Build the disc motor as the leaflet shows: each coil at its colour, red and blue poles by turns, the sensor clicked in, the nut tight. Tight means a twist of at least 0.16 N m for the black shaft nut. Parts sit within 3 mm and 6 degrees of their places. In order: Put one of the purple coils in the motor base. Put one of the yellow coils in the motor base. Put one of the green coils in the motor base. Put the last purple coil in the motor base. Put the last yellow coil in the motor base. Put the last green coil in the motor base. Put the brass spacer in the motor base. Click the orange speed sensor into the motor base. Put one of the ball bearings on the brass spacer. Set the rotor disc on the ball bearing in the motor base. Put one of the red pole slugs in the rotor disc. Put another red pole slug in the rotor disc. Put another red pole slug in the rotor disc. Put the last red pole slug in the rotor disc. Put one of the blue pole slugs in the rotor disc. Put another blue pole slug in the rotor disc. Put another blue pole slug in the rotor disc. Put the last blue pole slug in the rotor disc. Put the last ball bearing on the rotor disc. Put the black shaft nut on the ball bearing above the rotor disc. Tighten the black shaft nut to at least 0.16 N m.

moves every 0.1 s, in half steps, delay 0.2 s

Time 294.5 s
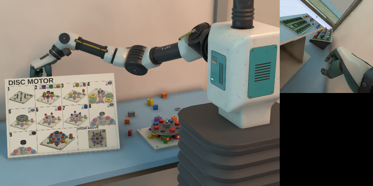C521 R394650670486599494407485465015t515526625i515568626m506543574r490540566l479539560e497620659

R575524480500448492500
R579526479498444492500
R581528477498442490500
R583528476500440490500
R583528476500442490500
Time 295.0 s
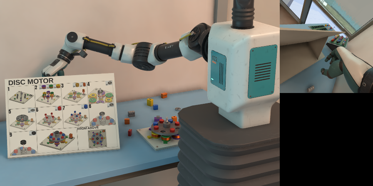C521 R410657666495599490428490431015t515526625i515568626m506543574r490540566l479539560e505618667

R583526476500442490500
R575524478500446490500
R565522481500448490500
R552518484500452490500
R541516484500458492500
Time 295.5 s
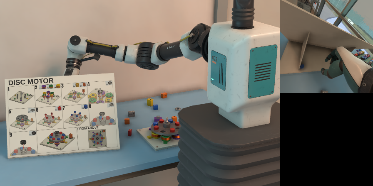C521 R431665660509599491472494404015t515526625i515568626m506543574r490540566l479539560e507619669

R540520485501470494500
R538526487501480496500
R533538492500490498500
R521548495
R511546495
